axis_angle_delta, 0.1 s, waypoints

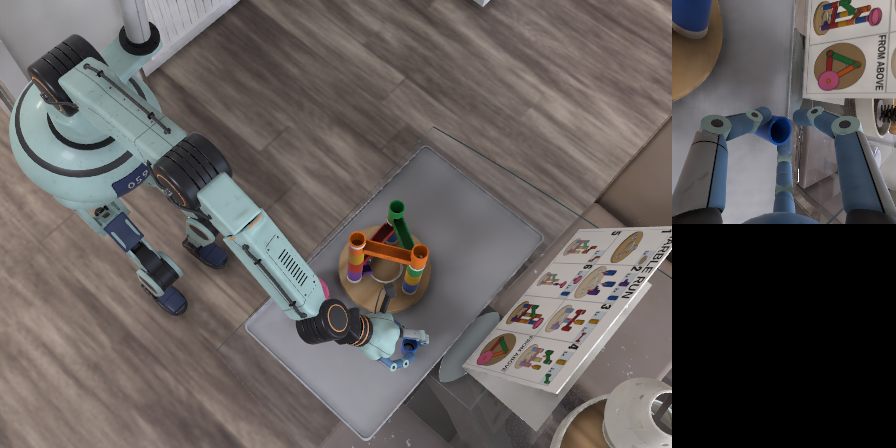R 771 45 833, 55 45 -70, 82 -45 35, 30, tips 0 -25 146, 17 10 145, -21 13 147. Camera 863 -337 2277, -24 31 -92, 79 61 1

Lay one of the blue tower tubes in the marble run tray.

position: 0.0 0.1 -0.4; rotation: -0.15 -0.60 -0.78 0.8; gripper: 1.6; thumb: 0.0 0.2 0.0; index: -0.1 0.0 0.0; middle: 0.2 -0.3 -0.1
